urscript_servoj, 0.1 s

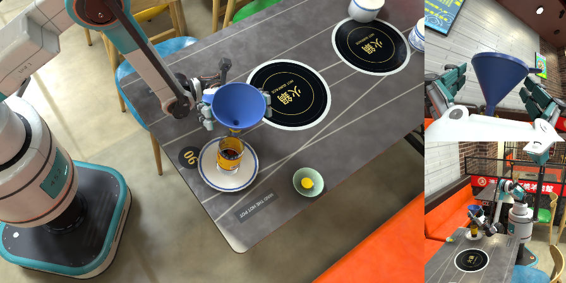R joints -26 58 161 -131 90 -90, 636 87 284, 34 -68 65, -90 -44 0, 120. Torso joints 5. Camera 625 -322 918, -5 46 -88, 98 18 4
servoj([-0.4592, 1.0085, 2.8067, -2.2849, 1.5695, -1.5710])
rq_move(0)
set_torso([0.005])

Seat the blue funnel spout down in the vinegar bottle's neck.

servoj([-0.4887, 1.0264, 2.8153, -2.2852, 1.5916, -1.5899])
